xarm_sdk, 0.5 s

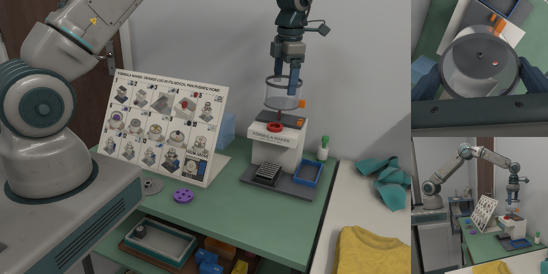R 603 -294 287, 0 0 -100, -82 -57 0, 100. Base. Camera -264 -489 582, 79 40 -47, 45 -89 0
arm.set_servo_cartesian([603.4, -294.1, 287.3, -179.7, 0.1, -55.1])
arm.set_gripper_position(773)
base.move(0.0, 0.0, 0.0)

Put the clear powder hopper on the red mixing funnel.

arm.set_servo_cartesian([603.4, -294.1, 282.3, -179.7, 0.1, -55.1])
arm.set_gripper_position(738)
base.move(0.1, 0.0, 0.0)
